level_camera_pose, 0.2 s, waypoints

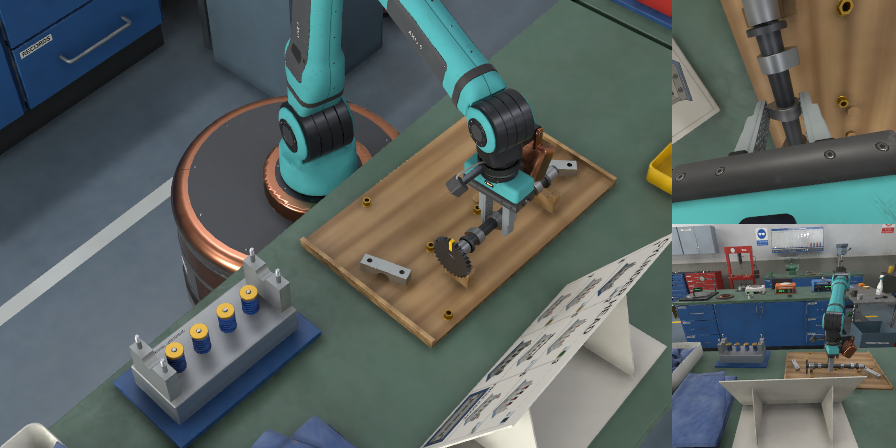R 237 1444 1214, 6 100 -5, -70 8 71, 35. Camera 1533, -2 77 64, 100 2 0
R559861554506600495430508571035

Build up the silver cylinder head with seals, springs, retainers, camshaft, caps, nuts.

R559858554506600495430508571000
